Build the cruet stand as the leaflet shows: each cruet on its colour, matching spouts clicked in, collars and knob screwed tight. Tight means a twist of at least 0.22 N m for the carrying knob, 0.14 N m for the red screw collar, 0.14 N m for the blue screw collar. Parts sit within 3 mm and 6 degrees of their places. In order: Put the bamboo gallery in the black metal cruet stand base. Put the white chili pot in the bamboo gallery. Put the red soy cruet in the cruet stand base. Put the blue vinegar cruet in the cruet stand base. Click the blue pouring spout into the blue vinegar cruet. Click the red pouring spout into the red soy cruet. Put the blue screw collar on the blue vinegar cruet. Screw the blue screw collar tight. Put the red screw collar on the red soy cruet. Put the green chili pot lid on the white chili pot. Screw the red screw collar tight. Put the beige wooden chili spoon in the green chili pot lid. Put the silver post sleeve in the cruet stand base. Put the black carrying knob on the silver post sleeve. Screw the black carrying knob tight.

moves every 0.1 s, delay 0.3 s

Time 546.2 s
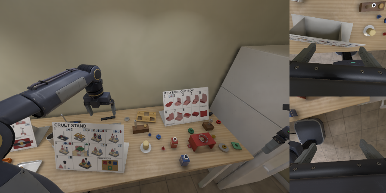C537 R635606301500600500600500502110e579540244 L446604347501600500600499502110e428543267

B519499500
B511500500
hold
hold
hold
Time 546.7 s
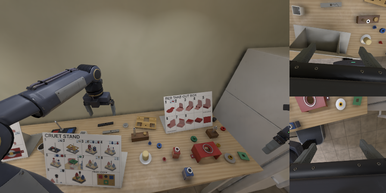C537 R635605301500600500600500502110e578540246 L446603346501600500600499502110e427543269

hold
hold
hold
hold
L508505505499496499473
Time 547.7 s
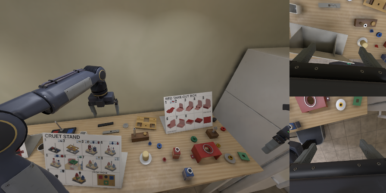C537 R635605302500600500600500502110e579540248 L451607351502600498599498512110e429544275

L536528528496478497500
L537528528496478496500
R499499499 L537528529496478496500
L536527529496478497500
L537529529496477497500
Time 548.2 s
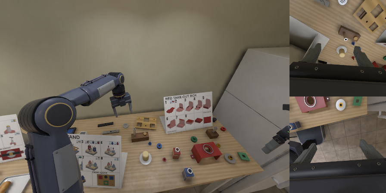C537 R635605301500600500600500502110e579540247 L471623367509599491586496550083e440552296

L536530528496477496500
L534534527497477496500
L531539524497476495500
L525544519497476495500
L518548515498476495500
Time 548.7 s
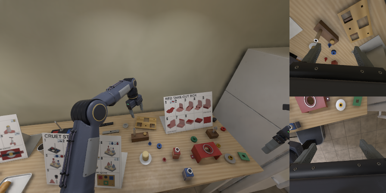C537 R635605301500600500600500502110e578540247 L491639383520597489558498582083e453568315

L512551510499476495500
L506549506499479495500
L501541503500487496500
L499531500
L498515499
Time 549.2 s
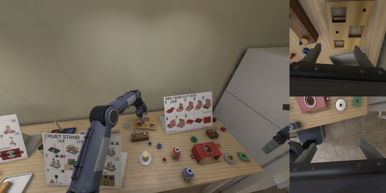C537 R635605301500600500600500502110e578540247 L502664392531595495517500599083e460583324

hold
hold
hold
hold
hold
L498498498
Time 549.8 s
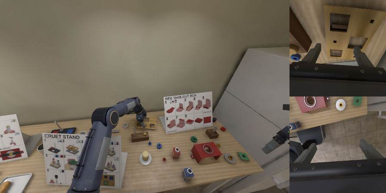C537 R635605301500600500600500502110e578540247 L503676392534594498509499600083e459588326

hold
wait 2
L499505499
L500512499
L500517499
L499518499
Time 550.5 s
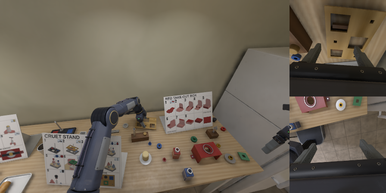C537 R635605301500600500600500502110e578540247 L502676392534594498509499600083e459588327

L499515499
L499510499
L499505498
hold
L499499499
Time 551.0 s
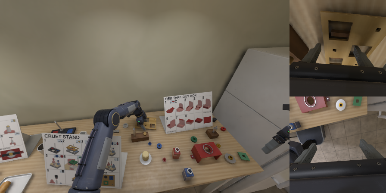C537 R635605301500600500600500502110e578540247 L503684392534594498509499600083e459592328

L499499500500500500460
L499499499500500500460
L499499499500500500460
hold
L499499499500500500460
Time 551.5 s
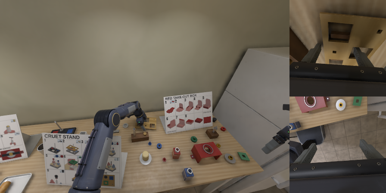C537 R635605301500600500600500502110e578540247 L502685392534594498509499600083e459593328

L499499499500500500490
L499499499500500500490
L499499499500500500490
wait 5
L499490498
L499479498
L499466499
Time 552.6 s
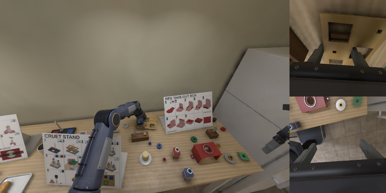C537 R635605301500600500600500502110e578540247 L502685392534594497509499600066e459593328

L500458500
L500452500
L499452499
L498452500
L499454500
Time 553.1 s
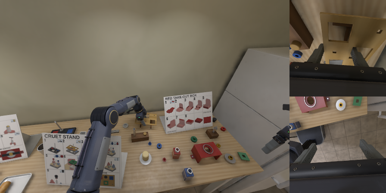C537 R635605301500600500600500502110e578540247 L503667392534594498509499600066e459584325

L499463498
L499474498
L499487499
hold
hold
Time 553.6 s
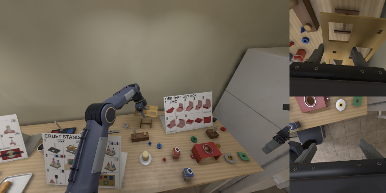C537 R635605301500600500600500502110e578540247 L502647392534594497509499600066e459577321

hold
hold
B503503503
B510512511
B517520518
B519521519
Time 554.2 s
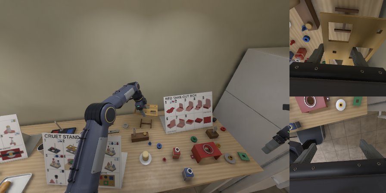C537 R635605301500600500600500502110e578540247 L502645392534594497509499600066e459576320

L498499500 B513514513
hold
hold
hold
hold
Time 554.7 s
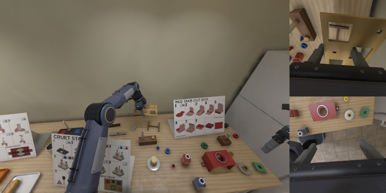C538 R636605301501600499600500503110e580540246 L503646392534594497509500600066e461576319

hold
hold
hold
hold
hold
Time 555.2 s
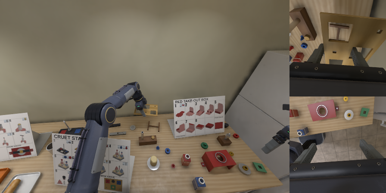C537 R635605301500600500600500502110e579540247 L502646392534594497509500600066e459576320

L497499498500501500500
L491496493500506499500
L482493487500513499500
L468495479500520499500
L457497472500525498500
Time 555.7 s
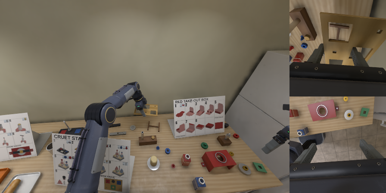C537 R635605301500600500600500502110e578540247 L502645392534594497510500599066e459576320

L451498468500528498500
L452499469500528498500
L452499469499529498500
L451499469499530498500
L450499469500530499500
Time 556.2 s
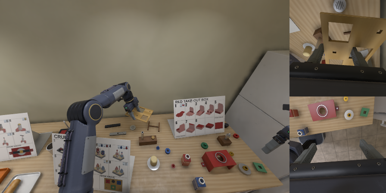C537 R635605301500600500600500502110e579540247 L482644379532593483552498586066e443568315

L451499470500529499500
L448499472499530499500
L447499477499530498500
L444499482499530498500
L443499487499530499500
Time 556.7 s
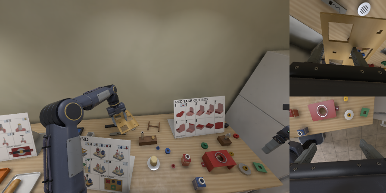C537 R635605301500600500600500502110e579540247 L456643363521592468589495546066e431564308

L442499493499530500500
L443500498499530500500
L443500503498530500500
L442500507498530500500
L443500512499530500500
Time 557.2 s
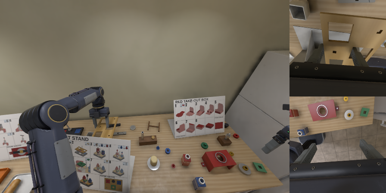C537 R635605302500600500600500502110e579540248 L429643355505591460600493496066e424564305

L443500515499530501500
L444500517498530501500
L445499518498530501500
L444499519499530501500
L444500520499530500500
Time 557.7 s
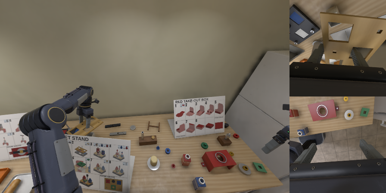C537 R635605302500600500600500502110e579540247 L398644360482590460582491443066e418570308

L444500520499530500500
L447501519499528501500
L454505516500524501500
L466512513500519501500
L482515507500511501500
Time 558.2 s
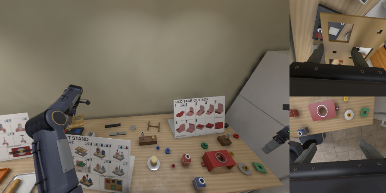C537 R635605301500600500600500502110e579540247 L368644370464589472540488409066e412580311

L495515502
L501509501
hold
hold
hold
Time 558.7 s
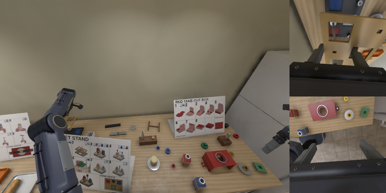C537 R635605301500600500600500502110e579540247 L353650375457588483513487402066e408588313

hold
hold
L501499498
hold
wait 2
L500501499
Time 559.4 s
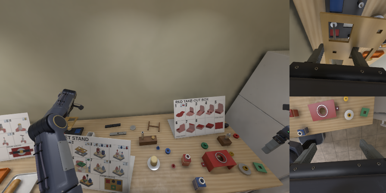C537 R635605301500600500600500502110e579540247 L353651375457588483513487402066e408588313

L500503499500501501500
L500504498
L500503498
L498501497
L497500496
L497500495
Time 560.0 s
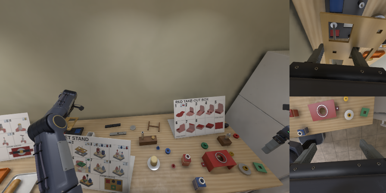C537 R635605301500600500600500502110e579540247 L353652375456588483512487402066e408587312

L498500495
L499500496
L500501497500499499500
L501503498503499497500
L502504499505500496500e491498494
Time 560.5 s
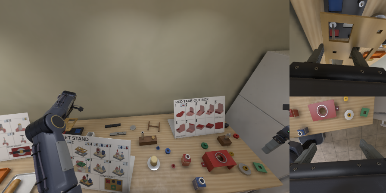C537 R635605301500600500600500502110e579540247 L352653374456588484512488401066e407586311

L502502499503500497500
hold
hold
hold
L502500500
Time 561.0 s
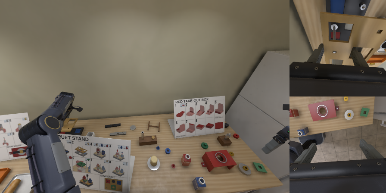C537 R636605301500600500600500502110e579540247 L353655374460591488512492401066e405586309

L503502502
L503503502
L503504500
L501502499
L500501497
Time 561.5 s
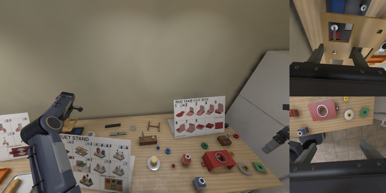C537 R636605301500600500600500502110e579540248 L353656375459591487512492401066e405586310

L499499496
L498499495501500500500
L498500496
L499501497
L500503498503499497500
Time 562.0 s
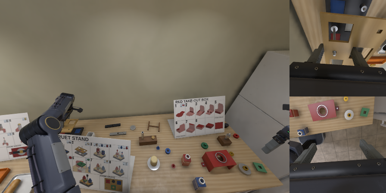C537 R635605301500600500600500502110e579540247 L352657374460591488511492401066e404586309

L502504499507499493500
L501501499506500495500
hold
hold
L500511499
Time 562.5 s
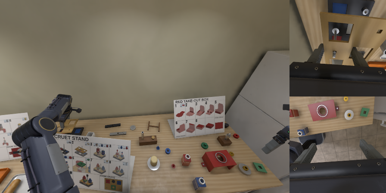C537 R636605301500600500600500502110e579540247 L353658375466594496511500401066e402584306

L500523499
L500533499
L500534499
L500527499
L500520499
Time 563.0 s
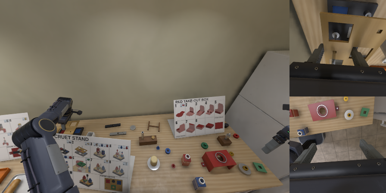C537 R635605301500600500600500502110e579540247 L353665375466594496511499401066e401586307

L501514499
L501511499
L501507499
hold
hold
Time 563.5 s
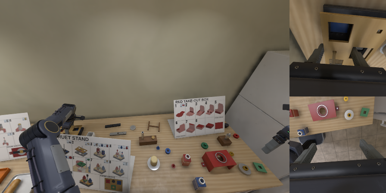C537 R636605301500600500600500502110e579540247 L353679375466594496511499401066e400593309

L500500499501500500517
hold
hold
hold
hold
L500498499500500500500
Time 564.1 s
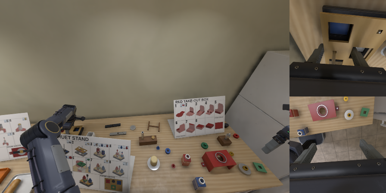C537 R635605302500600500600500502110e579540247 L353679375466594496511500401066e400594309

L500493499
L501483499
L501470499501496499500
L502459498501488497500
L506451497502481495500
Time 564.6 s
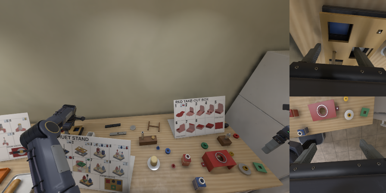C537 R636605301500600500600500502110e579540247 L353679375466594496511499401084e400593309

L515451495503475494500
L525458491503472493478
L535467488503471493500
L543477485504471494500
L547486484504473495500e505470480
